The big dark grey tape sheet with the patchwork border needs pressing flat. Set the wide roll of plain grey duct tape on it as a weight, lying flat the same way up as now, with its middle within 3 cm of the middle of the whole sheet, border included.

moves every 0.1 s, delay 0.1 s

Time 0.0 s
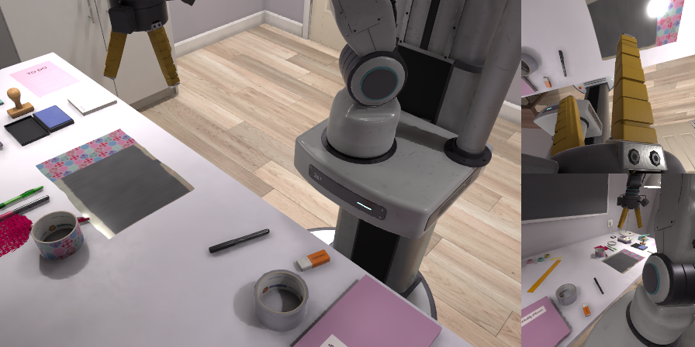C541 R452595431500600500430500571101e516518434

hold
R503502496500497500500
R508504489500491500500
R516507479500488500500
R523511470500487500500
R528514464500487500500
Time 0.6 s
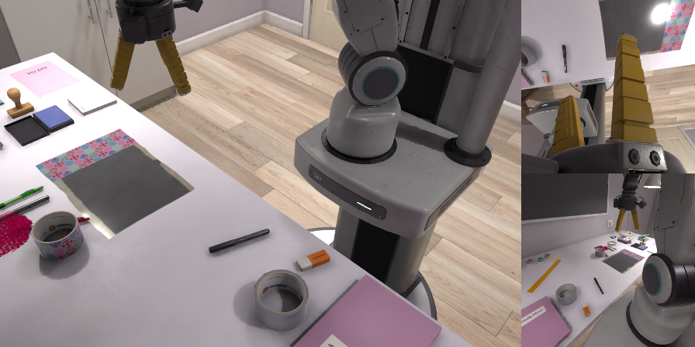C541 R457598424500600500421500561101e518517432

R530516462500487500500
R530517462500487500500
R530518462500487500500
R530519461500487500500
R530519461500487500500
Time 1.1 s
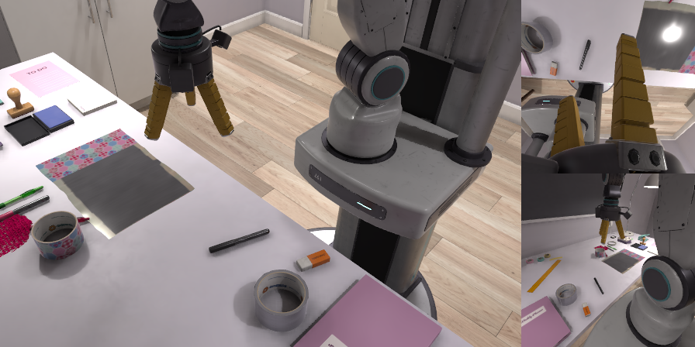C541 R473607404500600500408500540101e526515426

R529520462500487500500
R529521463500487500500
R528522463500487500500
R528523463500487500500
R528525463500487500500
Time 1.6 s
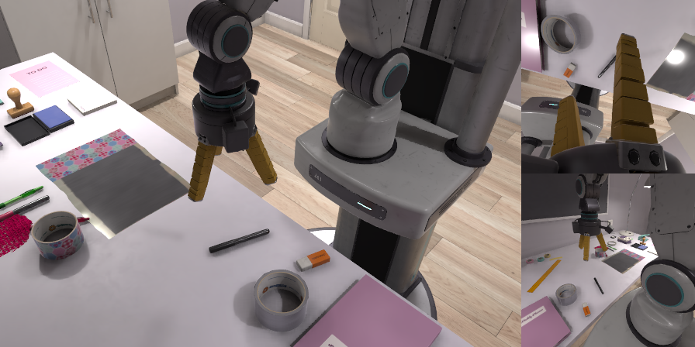C541 R489618383500600500401500516101e528516418

R528525464500487500500
R527527465500487500500
R526529466500487500500
R522529470499491500500
R517528476499496500500
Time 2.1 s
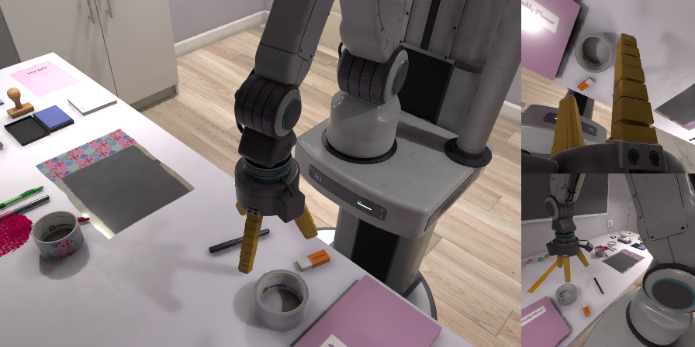C541 R504633364500600501400500492101e528521402

R512525483
R507520490
R503514495
R500508498
R499503500
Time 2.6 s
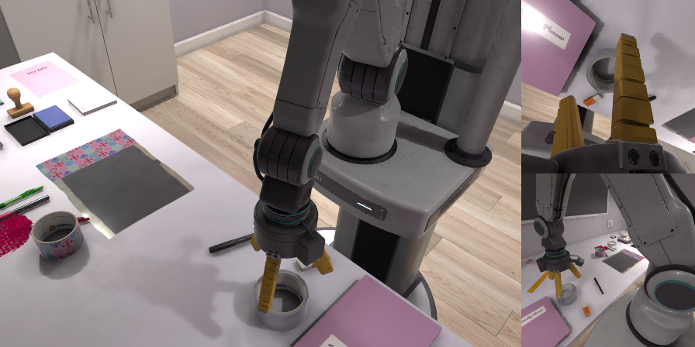C541 R509644357500600500401500490101e527528390

R499501501
hold
R499500501500500500500
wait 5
R499507501
R499515501
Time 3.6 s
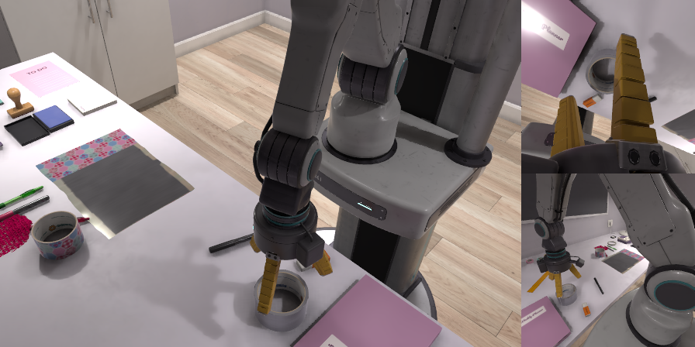C541 R509645357500600500401500490101e526528390

R499522501
R500525501
R500521501
R500515501
R499510501
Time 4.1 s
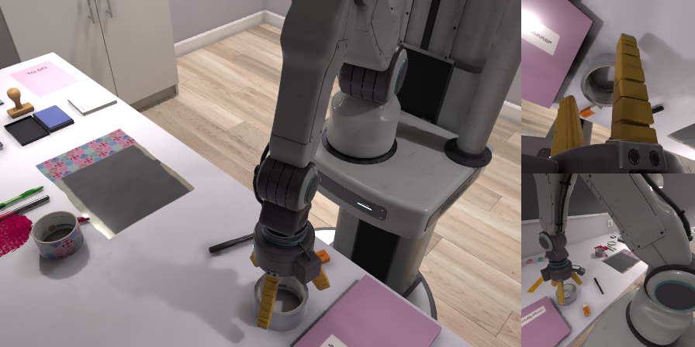C541 R509655358500600500401500490101e523535383

R499507500
R499503500
hold
R500500501
R500500501500500500470
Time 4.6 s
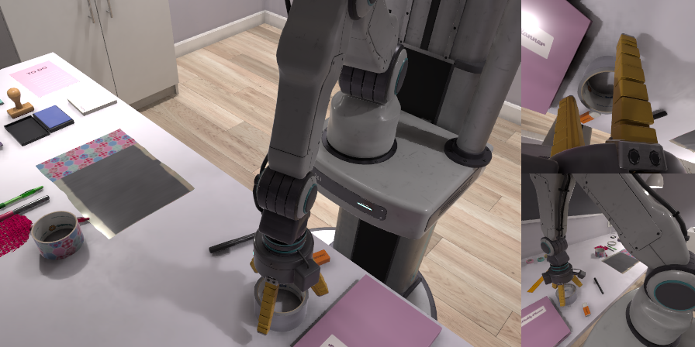C541 R509659358500600500401500490101e522537381

hold
hold
R499500500
hold
hold
hold
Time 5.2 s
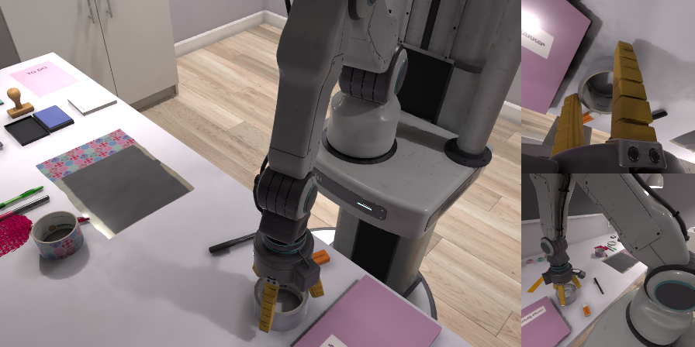C541 R509659358500600500401500490088e522537381

hold
hold
hold
hold
hold
R499494501
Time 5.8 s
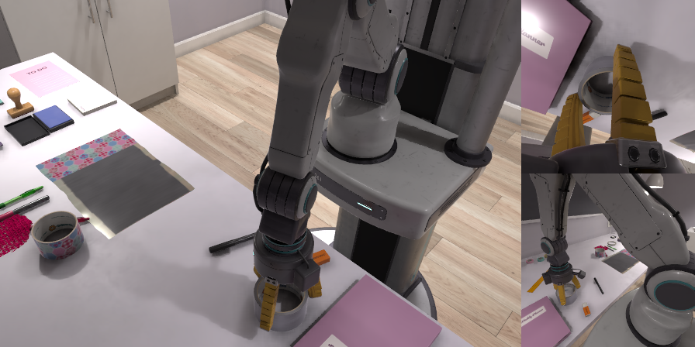C541 R509659358500600500401500490086e522537381

R499488501
R498482502
R497479503
R496482503
R497488503
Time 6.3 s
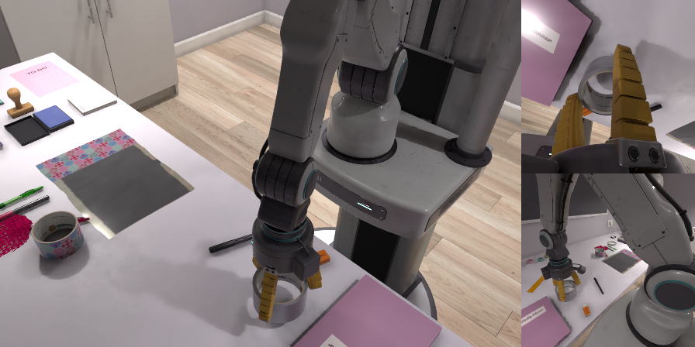C541 R508652358500600500401500490086e523532386

R498494502
hold
hold
R492500507
R484500515
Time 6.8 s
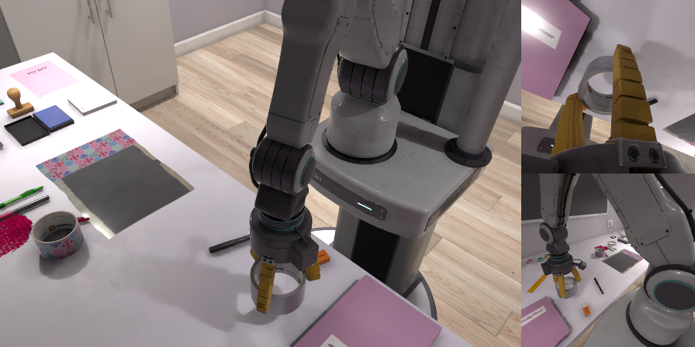C541 R508649359500600500401500490086e524530388

R474500524
R466500531
R461500536
R460499537
R460499537
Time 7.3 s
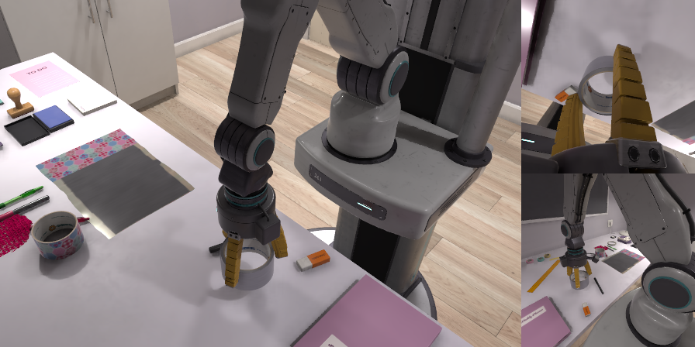C541 R493649372500600500401500490086e515530396

R460500537
R460501537
R460500536
R460500536
R460500537
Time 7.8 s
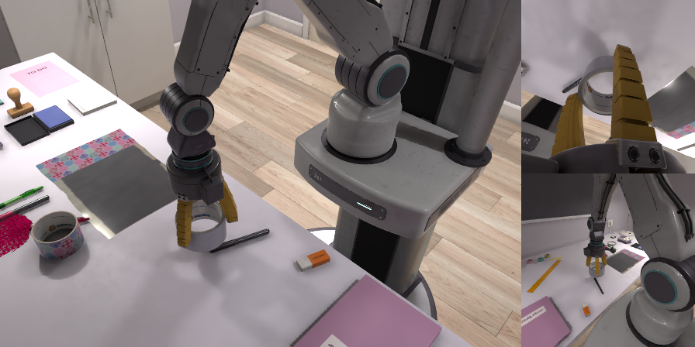C541 R471649393500600500401500490085e502531409

R460500537
R460500536
R460500536
R460501537
R460501537
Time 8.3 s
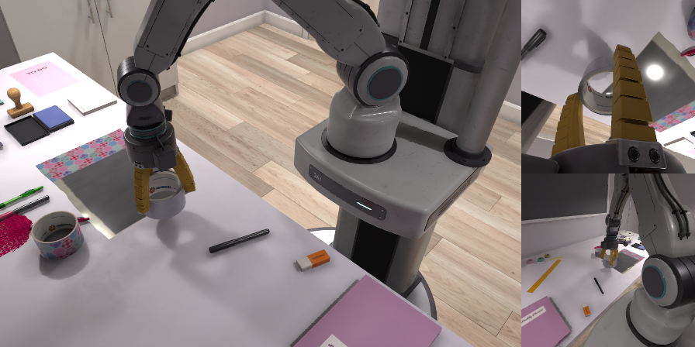C541 R450649413500600500401500490085e491537422

R460501536
R460501536
R461501535
R465502532
R470502528
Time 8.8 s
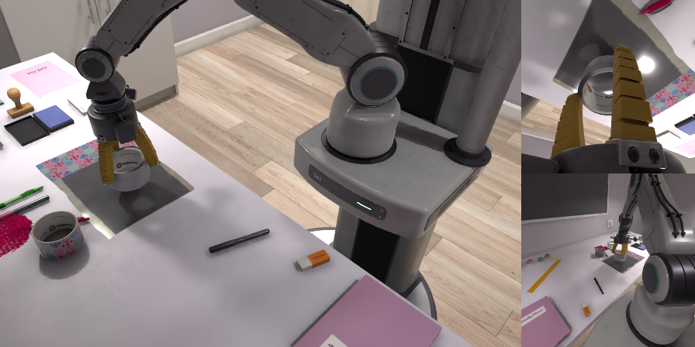C541 R428649433501600500401501490085e481548434

R477503520
R485503513
R493502506
hold
R500499499
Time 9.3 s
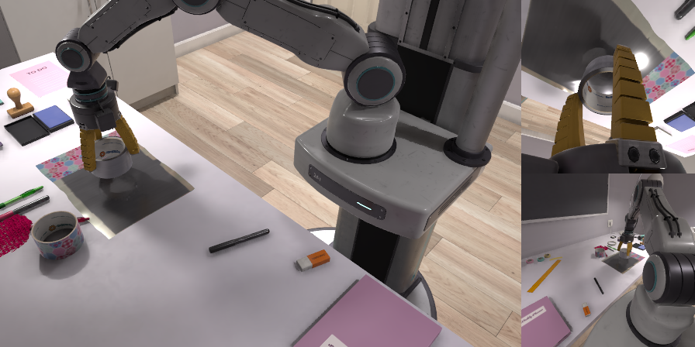C541 R417651443500600500401500490085e475558440

hold
hold
hold
R500506499
R501513499
R501515499
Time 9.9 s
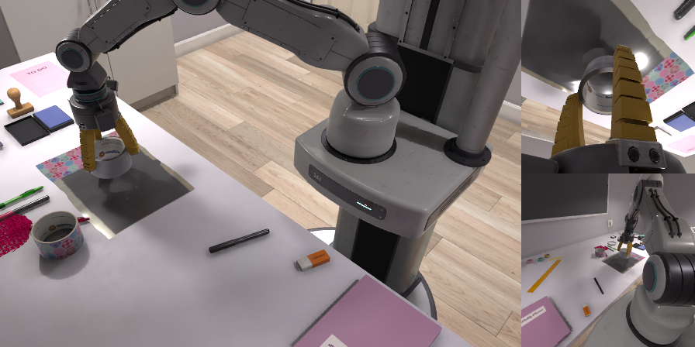C541 R417652443500600500401500490085e475558440

R501513499
R500510500
R500507500
R500503500
hold
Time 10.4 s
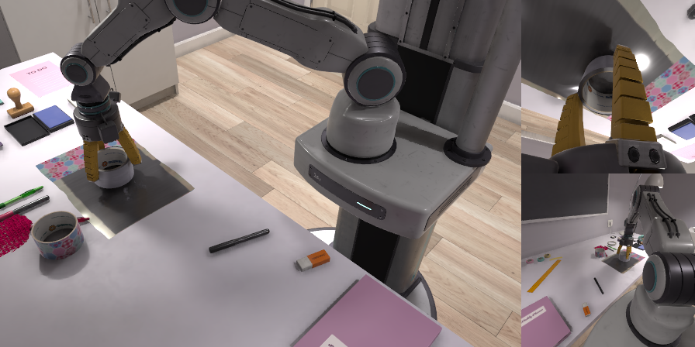C541 R417658443500600500401500490085e473562440

hold
R500501499500500500514
hold
hold
R500500500500500499500
hold
